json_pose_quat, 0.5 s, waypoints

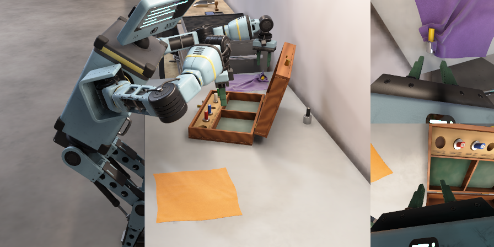R 480 -209 172, 10 1 -99, -13 99 0, 40. L 665 465 76, 0 1 -100, -94 35 0, 42. Base. Camera 527 -1570 794, -12 88 -47, 99 12 -4
{"right": {"position": [0.480, -0.209, 0.172], "rotation": [0.051, -0.064, 0.997, 0.003], "gripper": 0.040}, "left": {"position": [0.665, 0.465, 0.076], "rotation": [0.001, -0.570, 0.822, 0.003], "gripper": 0.042}, "base": [0.000, 0.000, 0.000]}

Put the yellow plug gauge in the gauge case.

{"left": {"position": [0.669, 0.469, 0.071], "rotation": [0.008, -0.576, 0.817, -0.003], "gripper": 0.036}}
